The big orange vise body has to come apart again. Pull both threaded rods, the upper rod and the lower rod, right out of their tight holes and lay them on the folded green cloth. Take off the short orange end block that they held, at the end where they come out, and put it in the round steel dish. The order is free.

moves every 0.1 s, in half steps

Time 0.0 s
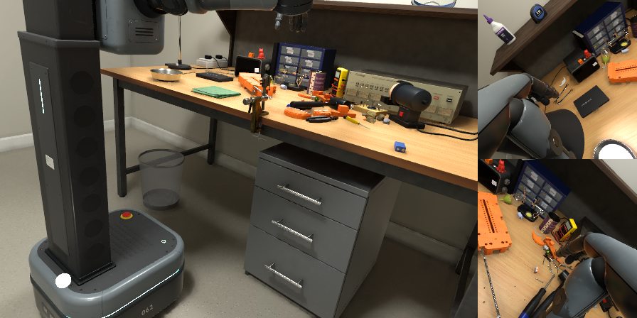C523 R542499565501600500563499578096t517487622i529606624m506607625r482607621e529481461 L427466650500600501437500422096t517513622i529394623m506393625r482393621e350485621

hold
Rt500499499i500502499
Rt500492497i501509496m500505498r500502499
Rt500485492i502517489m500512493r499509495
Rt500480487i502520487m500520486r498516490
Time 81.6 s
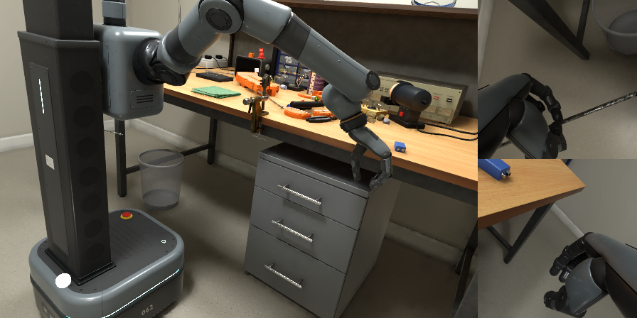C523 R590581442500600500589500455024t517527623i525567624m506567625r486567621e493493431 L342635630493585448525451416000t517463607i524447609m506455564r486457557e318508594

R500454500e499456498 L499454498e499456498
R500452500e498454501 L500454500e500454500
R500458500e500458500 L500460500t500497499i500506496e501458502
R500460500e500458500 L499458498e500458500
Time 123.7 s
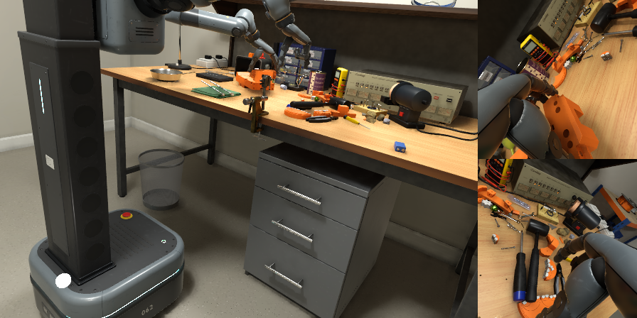C523 R553529555500600500599500511054t517498624i528594625m506544575r487541567e528471464 L529545621501599514403504475096t516513622i529391622m506392624r482398621e414496612

L398498531498494501500
L394504532500492503500
L394504532500492503500
L395504530498494501500
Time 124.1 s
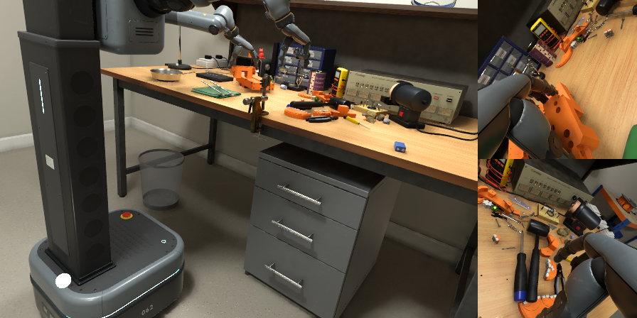C523 R553529556500600499599500511054t517498624i528594625m506544575r487541567e528471464 L507545628500599515405504470096t517514621i529391622m506392624r482398621e393497622

L394504532498494501500e397490519
L392504533500492503500e400482512
L394504532500492503500
L395504530498494501500
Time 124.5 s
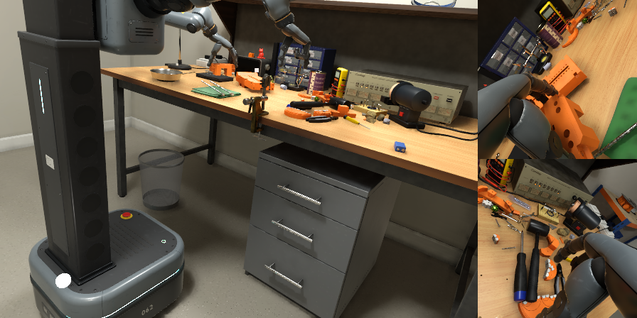C523 R553529556500600499599500511054t517498624i528594625m506544575r487541567e528471464 L484546635499599515406504465096t517514621i529391622m506392624r482398621e370494625

L394504532498494501500
L391504531500492503500
L394502532500492503500
L394502532498494501500e411454471
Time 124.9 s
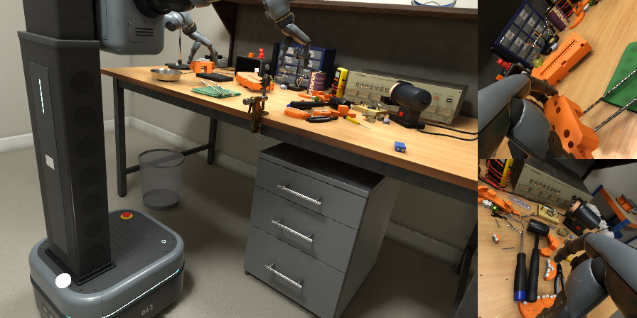C523 R553529556500600499599500511054t517498624i528594625m506544575r487541567e528471464 L461546642498599514408504460096t517514621i529391622m506392624r482398621e349489621

L395502530500494500500e417450462
L394504532501492502500e423448457
L395502530500492503500
L398502531498492501500
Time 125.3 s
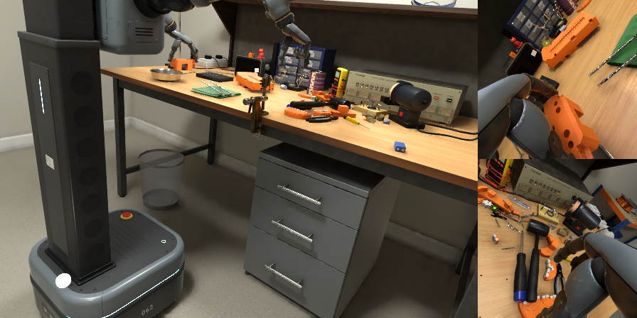C523 R553529556500600499599500511054t517498624i528594625m506544575r487541567e528471464 L438547649497599514410503456096t517514622i529392622m506392624r482398621e332477612

L406502528500494500500
L427500522500496500500
L451500514498496501500
L476500508
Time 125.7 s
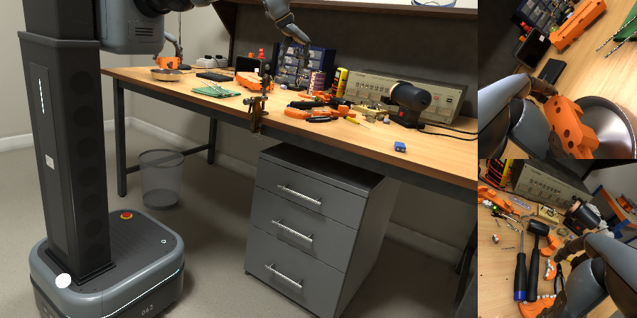C523 R553529555500600499599500511054t517498624i528594625m506544575r487541567e528471464 L422547653497599514412504452096t517514622i529392622m506392624r482398621e324469603

hold
L500500500501500502500
hold
hold
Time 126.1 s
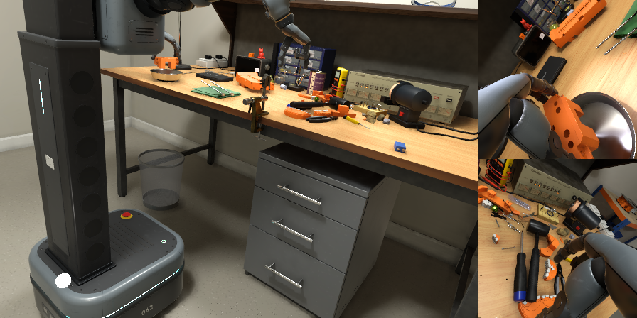C523 R553529555500600499599500511054t517498624i528594625m506544575r487541567e528471464 L421547654496599514412503452096t517514622i529392622m506392624r482398621e324468603

L498520497
L498540494t501476505
L499542496
L500536497
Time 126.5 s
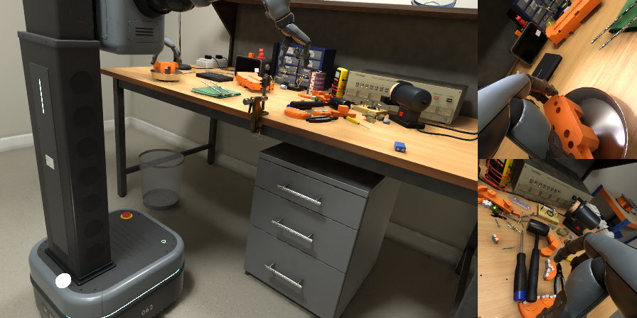C523 R553529556500600499599500511054t517498624i528594625m506544575r487541567e528471464 L421554653496599514412503452096t517514621i529392622m506392624r482398621e324471604

L499528498
L500524497t501482504i499511503m500507501
L500512497t500494502i500504502m500502501
L499504498t500501500i500499500m500499500r500499500
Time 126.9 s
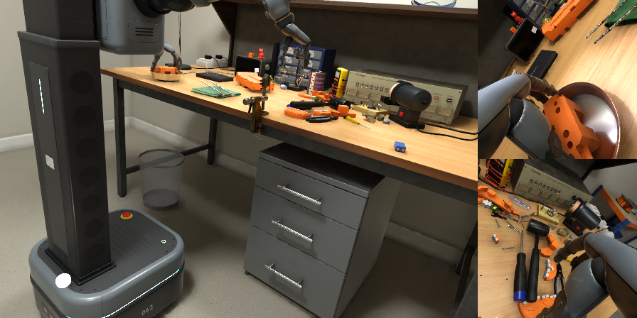C523 R553529555500600499599500511054t517498624i528594625m506544575r487541567e528471464 L421558653496599514412503452096t516514621i529391622m506391624r482398621e325474605

Lt501501499i500499499m500499499r500498500
Lt501503499i500497498m500498498r500497500
Li500498498m500498498r500497500
Lt501505497i501493496m500494497r499493498
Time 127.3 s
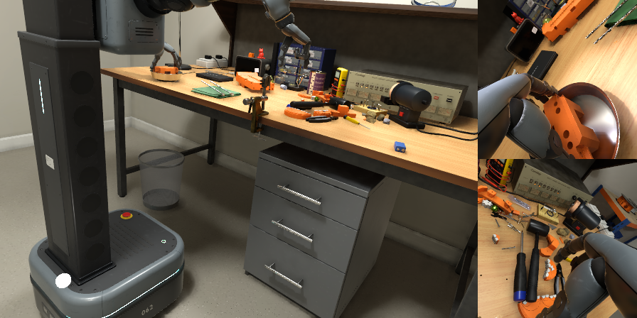C523 R553529555500600499599500511054t517498624i528594625m506544575r487541567e528471464 L421558653496599514412503452096t516518620i530389621m506389623r482394621e325474605

Lt500510494i501490492m500493495r499487493
Lt500507496i501488491m500494496r499491495
Lt500502499i501494495r499494496
Li500502501
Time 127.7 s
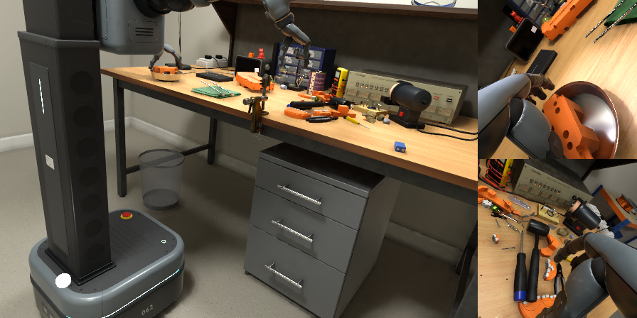C523 R553529556500600499599500511054t517498624i528594625m506544575r487541567e528471464 L421559653496599514412503452096t517524616i531379614m506382618r481383615e325474605

hold
hold
hold
L501476502
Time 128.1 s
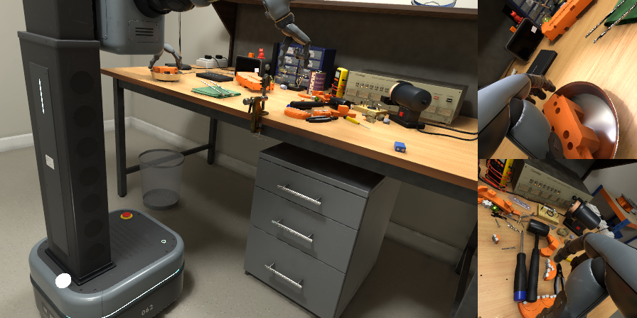C523 R553529556500600499599500511054t517498624i528594625m506544575r487541567e528471464 L421559653496599514412503452096t517524616i530383617m506382618r481382614e325474605

L501452502
L505436496
L510432490t500504498i500496497m500496497r500496497
L523432478t500508494i501491493m500491493r499492494
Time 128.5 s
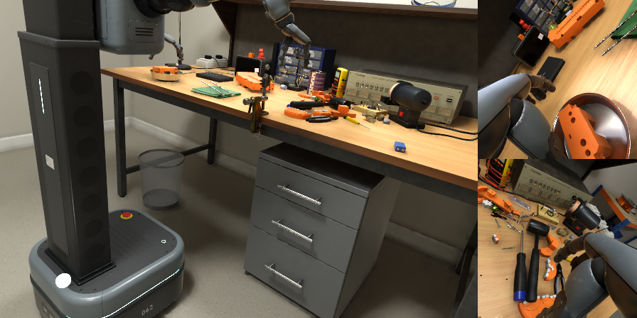C523 R553529555500600499599500511054t517498624i528594625m506544575r487541567e528471464 L422546652496599514412503452096t517525616i530382616m506381617r481381614e323468602

L535440467t500506496i500497498m500497498r500497498
L533454468t500505494i501495496m500495496r499494496
L526470475t501505494i501493494m500493494r499493494
L515486486i501493494m500493494
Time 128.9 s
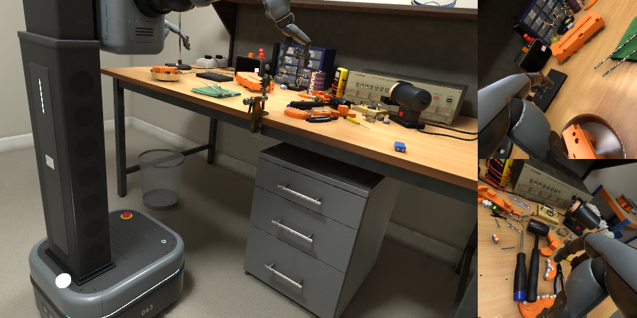C523 R553529555500600499599500511054t517498624i528594625m506544575r487541567e528471464 L428536645495599514412503452096t517534609i531374610m506373611r480373608e324467603

L505496496
hold
hold
hold
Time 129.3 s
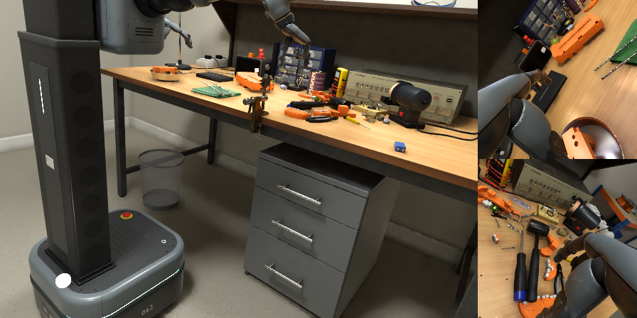C523 R553529556500600499599500511054t517498624i528594625m506544575r487541567e528471464 L429536645496599514412503452096t517535607i532370606m506369607r480370604e325467603

hold
hold
hold
hold
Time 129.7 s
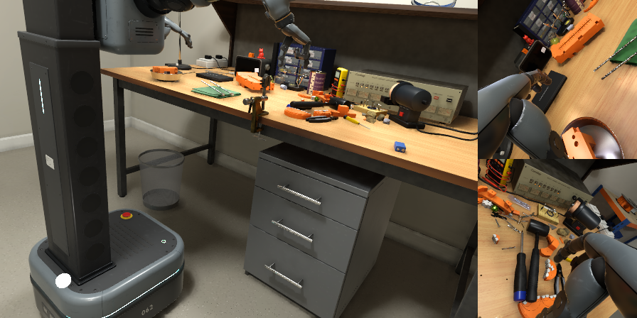C523 R553529555500600499599500511054t517498624i528594625m506544575r487541567e528471464 L429536645496599514412503452096t517535607i532370606m506369607r480370604e325467603

done
